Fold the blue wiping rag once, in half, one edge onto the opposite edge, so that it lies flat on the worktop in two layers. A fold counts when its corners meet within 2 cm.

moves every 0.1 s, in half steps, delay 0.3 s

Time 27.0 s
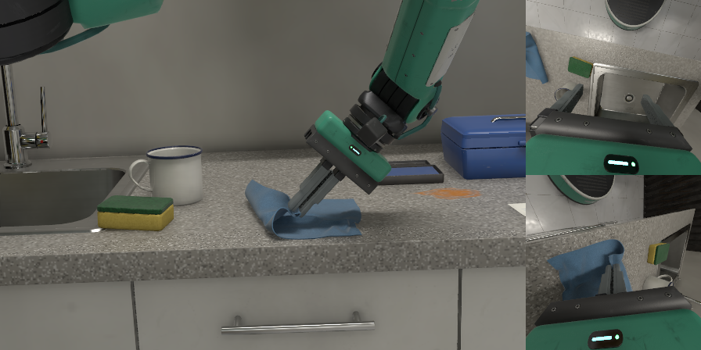C514 R509571499432574502426433495002e545479419 L417513505500600500400500499110e329472477

R534482489495500482500
R516486494
R503492497
hold
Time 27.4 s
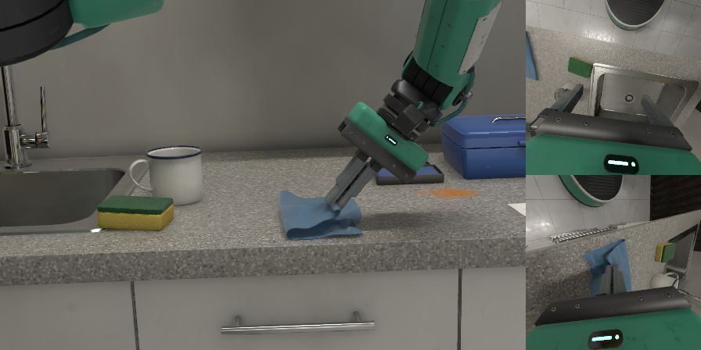C514 R520569496436577500423436497002e546477415 L417513504500600500400500499110e329472477

hold
hold
R504502491500498491500e495490506
R509506484500498485500e497486503
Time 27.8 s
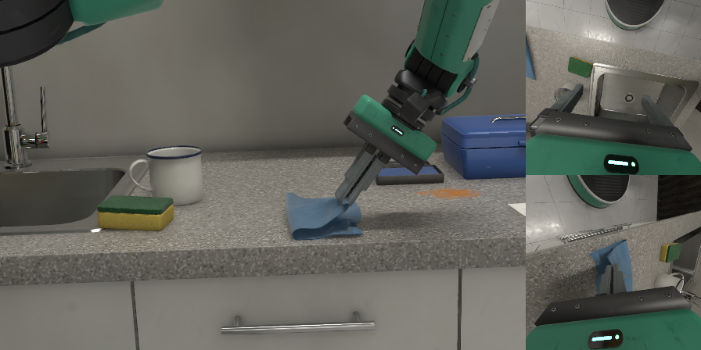C514 R523567495441581499419441498002e546476415 L417513505500600500400500499110e329472477

R506504487
R501500494500500496500
hold
hold
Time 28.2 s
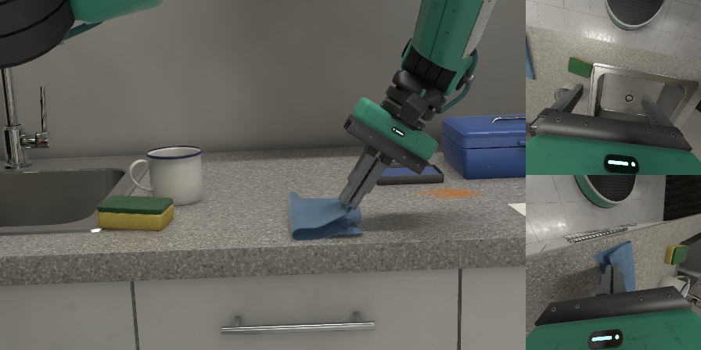C514 R525568494446584499416446497002e546474414 L417513505500600500400500499110e329472477

hold
hold
R499500497500500496500
R502504496500500491500
R504512495500500480500
